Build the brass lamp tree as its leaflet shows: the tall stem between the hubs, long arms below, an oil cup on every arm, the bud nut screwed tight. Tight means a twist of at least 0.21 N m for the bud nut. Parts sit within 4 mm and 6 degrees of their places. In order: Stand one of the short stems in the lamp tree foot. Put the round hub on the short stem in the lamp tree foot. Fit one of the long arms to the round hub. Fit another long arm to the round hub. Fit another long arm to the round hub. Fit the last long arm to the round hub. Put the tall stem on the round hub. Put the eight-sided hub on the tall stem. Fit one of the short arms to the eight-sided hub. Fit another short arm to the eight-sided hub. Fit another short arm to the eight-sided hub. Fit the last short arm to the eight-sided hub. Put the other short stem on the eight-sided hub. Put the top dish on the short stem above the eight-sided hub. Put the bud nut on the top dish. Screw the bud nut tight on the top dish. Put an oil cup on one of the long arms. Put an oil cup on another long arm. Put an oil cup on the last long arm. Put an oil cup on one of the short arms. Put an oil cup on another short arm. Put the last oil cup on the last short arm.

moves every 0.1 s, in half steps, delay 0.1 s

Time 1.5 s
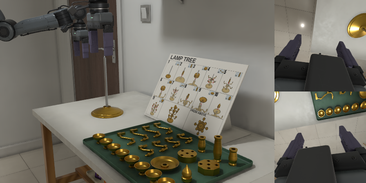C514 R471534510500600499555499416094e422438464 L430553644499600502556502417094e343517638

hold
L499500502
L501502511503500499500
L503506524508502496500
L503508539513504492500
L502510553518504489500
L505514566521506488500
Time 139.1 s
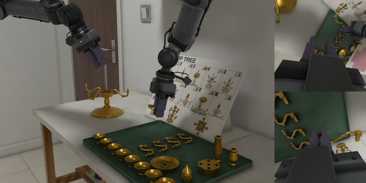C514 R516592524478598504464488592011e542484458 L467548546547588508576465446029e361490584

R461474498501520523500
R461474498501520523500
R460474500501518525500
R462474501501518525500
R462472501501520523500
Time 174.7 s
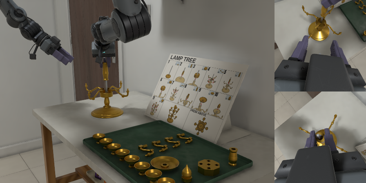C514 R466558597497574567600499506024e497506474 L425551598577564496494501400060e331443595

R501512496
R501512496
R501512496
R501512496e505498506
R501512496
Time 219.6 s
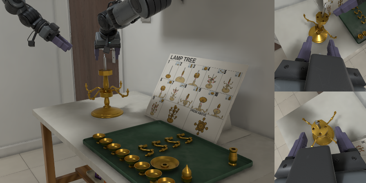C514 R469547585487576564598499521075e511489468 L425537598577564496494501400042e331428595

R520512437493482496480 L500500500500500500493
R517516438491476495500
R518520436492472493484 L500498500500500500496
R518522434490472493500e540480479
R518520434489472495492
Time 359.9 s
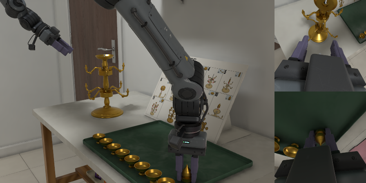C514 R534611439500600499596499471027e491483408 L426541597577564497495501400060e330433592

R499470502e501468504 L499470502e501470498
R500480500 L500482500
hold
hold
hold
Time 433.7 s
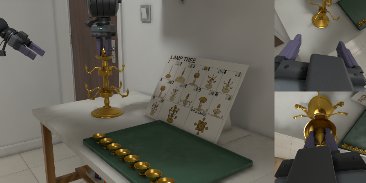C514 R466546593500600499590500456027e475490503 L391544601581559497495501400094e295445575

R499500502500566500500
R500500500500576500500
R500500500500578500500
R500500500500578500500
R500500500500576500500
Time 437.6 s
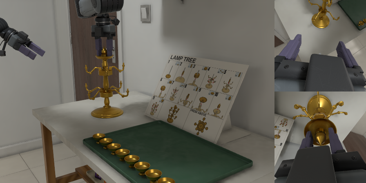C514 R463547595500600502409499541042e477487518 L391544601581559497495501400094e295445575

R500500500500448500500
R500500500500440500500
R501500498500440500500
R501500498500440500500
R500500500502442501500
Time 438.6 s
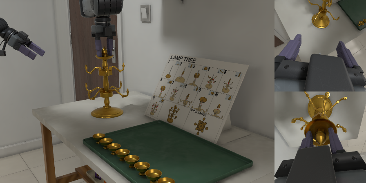C514 R463547593499600501421500439042e477489511 L391544601581559497495501400094e295445575

R500500500500442500500
R501500498500440500500
R499500497500440500500
R500500500500442500500
R499500502500442500500
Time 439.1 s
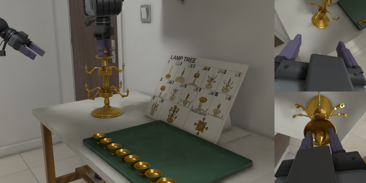C514 R464547592499600500472500404042e477490507 L391544601581559497495501400094e295445575

R500500500500440500500
R500500500500440500500
R500500500500442500500
R498500499500442500500
R500500500500442500500
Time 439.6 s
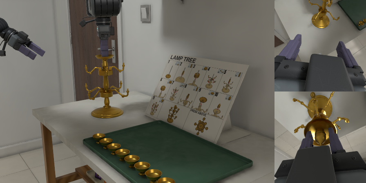C514 R464547592499600499524499403042e476490506 L391544601581559497495501400094e295445575

R500500500500440500500
R500500500500440500500
R500500500500442500500
R500500500500442500500
R500500500500442500500
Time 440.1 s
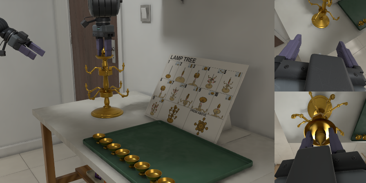C514 R465547592500600499577499436042e475490504 L391544601581559497495501400094e295445575

R500500500500448500500
R502498501500472500500
hold
R500500500
R498500499500500500500
hold
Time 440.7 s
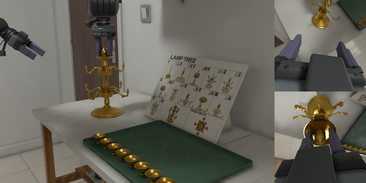C514 R466546593500600499590499457042e475490504 L391544601581559497495501400094e295445575

R500500500
hold
hold
R500500500500500500496
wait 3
R500500500500500500496
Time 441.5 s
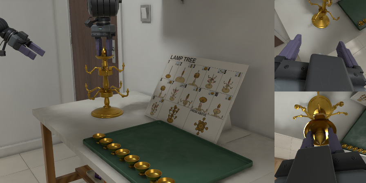C514 R466546593500600499590499457038e475490504 L391544601581559497495501400094e295445575

hold
R500500500500500500496
hold
R500500500500500500496
hold
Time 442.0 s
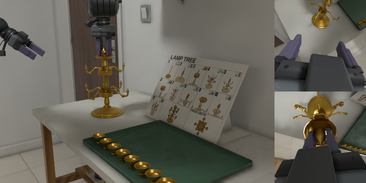C514 R466547593500600499590499457030e475490504 L391544601581559497495501400094e295445575

R500500500500500500496
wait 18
R500500500500510500500
R500500500499540502500
R500500500499566502500
R500500500500576500500
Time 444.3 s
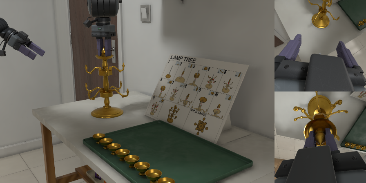C514 R465547592499600499579500439027e475490504 L391544601581559497495501400094e295445575

R499500502500578500500
R499500502500576500500
R500500500500576500500
R500500500500576500500
R500500500500576500500
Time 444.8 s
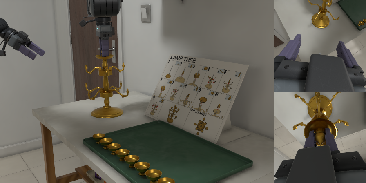C514 R464547592499600499516500401027e476490506 L391544601581559497495501400094e295445575

R500500500500576500500
R500500500500578500500
R500500500500578500500
R502500501500576500500
R502500501500576500500
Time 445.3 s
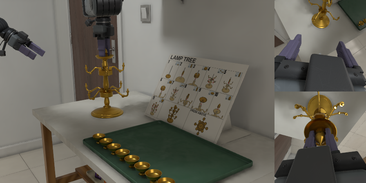C514 R463547593498600501445500417027e477490509 L391544601581559497495501400094e295445575

R502500501500576500500
R500500500500576500500
R502500501499576502500
R500500500499576502500
R500500500500576500500
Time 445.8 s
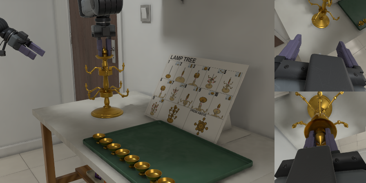C514 R463547594498600502403499476027e477489514 L391544601581559497495501400094e295445575

R500500500500576500500
R500500500500576500500
R500500500500566500500
R500500500500536500500
R500500500500510500500
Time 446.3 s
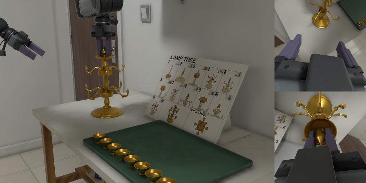C514 R463547595500600502409499542027e477487518 L391544601581559497495501400094e295445575

hold
hold
R500500500500500500516
hold
hold
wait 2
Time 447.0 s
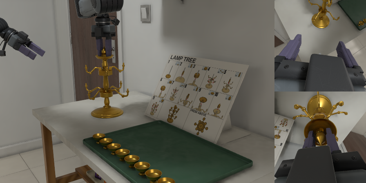C514 R463547595500600502410499543039e477487518 L391544601581559497495501400094e295445575

hold
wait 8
R500500500500492500500
R500500500500470500500
R500500500500450500500
R500500500500440500500
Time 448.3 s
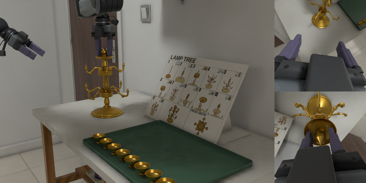C514 R463547595500600502406499534043e477488518 L391544601581559497495501400094e295445575

R501500498500440500500
R501500498500440500500
R500500500500440500500
R500500500500442500500
R500500500502442501500
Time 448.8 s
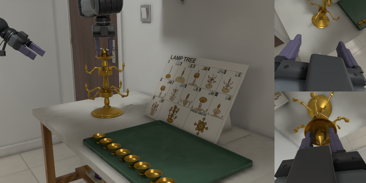C514 R463547594499600501403499476043e477489513 L391544601581559497495501400094e295445575

R500500500502440501500
R498500499500440500500
R500500500501442498500
R500500500502442501500
R500500500500442500500
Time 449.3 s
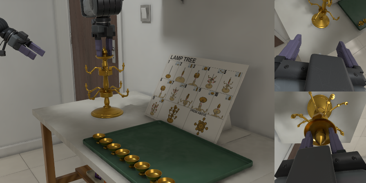C514 R463547593498600501432500427043e477490509 L391544601581559497495501400094e295445575

R498500499500440500500
R501498503500440500500
R500500500500442500500
R500500500500442500500
R501500498500442500500
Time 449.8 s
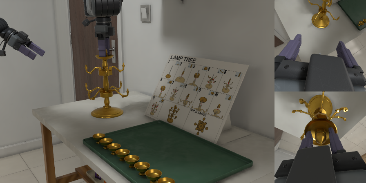C514 R464547592498600500489500401043e476490506 L391544601581559497495501400094e295445575

R500500500500440500500
R500500500500440500500
R500500500500442500500
R500500500500442500500
R500500500500442500500
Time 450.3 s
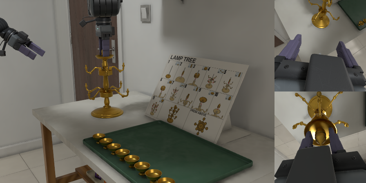C514 R465547592499600499540499408043e476490505 L391544601581559497495501400094e295445575

R500500500500440500500
R501500498500440500500
R501500498500442500500
R500500500500450500500
R499500502500472500500
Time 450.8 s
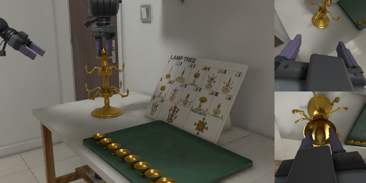C514 R466547592500600498584499446043e475490504 L391544601581559497495501400094e295445575

hold
hold
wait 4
R500500500500500500496
hold
hold
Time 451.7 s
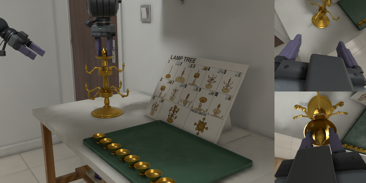C514 R466547593500600498590499456043e475490504 L391544601581559497495501400094e295445575

R500500500500500500506
R500500500500500500506
R500500500500500500506
R500500500500500500506
R500500500500500500506
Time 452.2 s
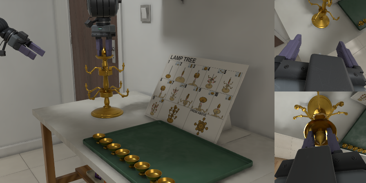C514 R466547593500600498590499456035e475490504 L391544601581559497495501400094e295445575

R500500500500500500506
R500500500500500500506
R500500500500500500506
hold
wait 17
R500500500500510500500
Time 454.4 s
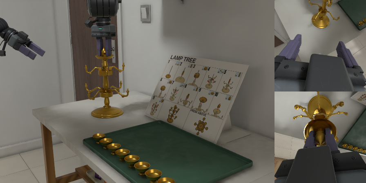C514 R466547593500600498590499456027e475490504 L391544601581559497495501400094e295445575

R500500500500540500500
R500500500500566500500
R500500500500576500500
R500500500500576500500
R500500500502576501500
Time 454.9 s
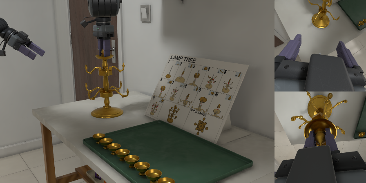C514 R465547592499600499558499418027e475490504 L391544601581559497495501400094e295445575

R500500500502578501500
R500500500499578502500
R500500500499576502500
R500500500500576500500
R500500500500576500500
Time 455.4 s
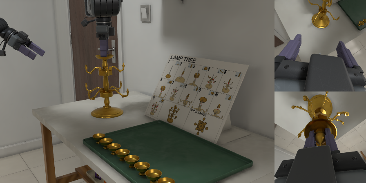C514 R464547592498600500479500402027e476490507 L391544601581559497495501400094e295445575

R500500500500576500500
R500500500500576500500
R500500500500576500500
R500500500499576502500
R498500499499576502500
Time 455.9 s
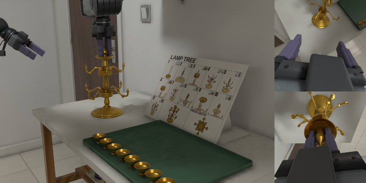C514 R463547593498600502423500437027e477490510 L391544601581559497495501400094e295445575

R500500500500576500500
R501500498500576500500
R501500498500576500500
R498500499499576502500
R500500500497576501500
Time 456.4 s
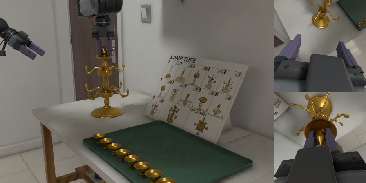C514 R463547594499600503400499506028e476488515 L391544601581559497495501400094e294445575

R500500500498568499500
R500500500500538500500
R500500500500510500506
hold
hold
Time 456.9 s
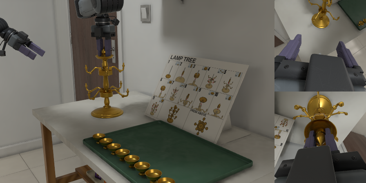C514 R463547594500600502410499543027e477487518 L391544601581559497495501400094e295445575

hold
hold
hold
R500500500500500500516
hold
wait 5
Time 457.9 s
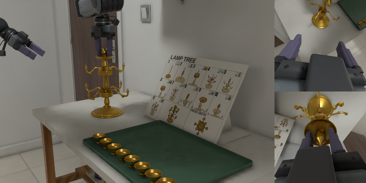C514 R463547594500600502410499544043e477487518 L391544601581559497495501400094e295445575

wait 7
R500500500500492500500
R500500500500470500500
R500500500500448500500
R502500501500440500500
R502500501500440500500
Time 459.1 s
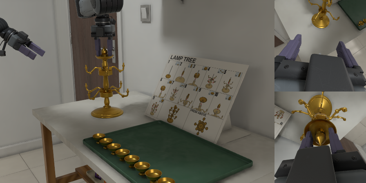C514 R463547594499600502401499511043e477488516 L391544601581559497495501400094e295445575

R500500500500442500500
R499500502502442501500
R500500500502440501500
R498500499501440498500
R500500500501440498500
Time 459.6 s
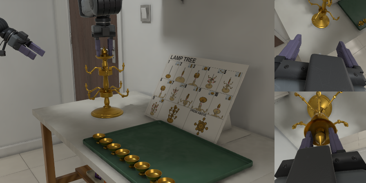C514 R463547593498600502408499460043e476489512 L391544601581559497495501400094e295445575

R500500500500440500500
R500500500500442500500
R500500500500442500500
R500500500500442500500
R500500500500440500500
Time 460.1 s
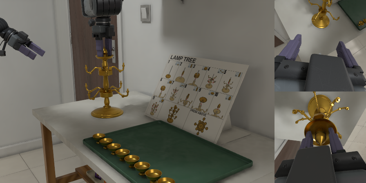C514 R463547593498600501446500416043e477490509 L391544601581559497495501400094e295445575

R500500500500440500500
R501500498500442500500
R501500498500442500500
R500500500500442500500
R498500499500440500500
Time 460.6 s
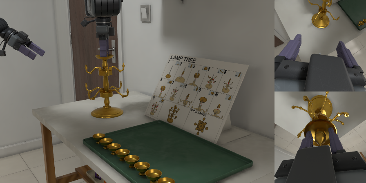C514 R464547592499600500500500400043e476490506 L391544601581559497495501400094e295445575

R500498500500440500500
R500500500500442500500
R500500500500442500500
R498500499500440500500
R500500500500440500500
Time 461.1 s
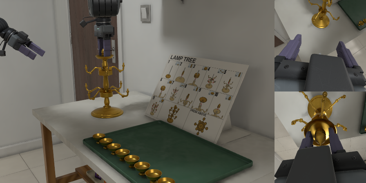C514 R465547592499600499561500420043e475490504 L391544601581559497495501400094e295445575

R500500500500442500500
R500500500500442500500
R500500500500450500500
R502500501500472500500
hold
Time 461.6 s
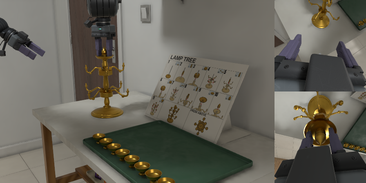C514 R466547593500600499590500456043e475490504 L391544601581559497495501400094e295445575

hold
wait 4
R499500502500500500496
hold
hold
hold
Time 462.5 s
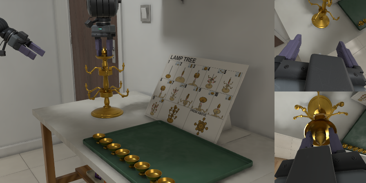C514 R466547593500600499590500456043e475490504 L391544601581559497495501400094e295445575

hold
R500500500500500500496
hold
R501500498500500500496
hold
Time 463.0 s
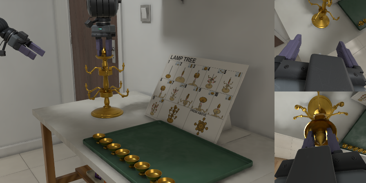C514 R466547593500600499590500457035e475490504 L391544601581559497495501400094e295445575

R500500500500500500496
hold
R500500500500500500496
hold
hold
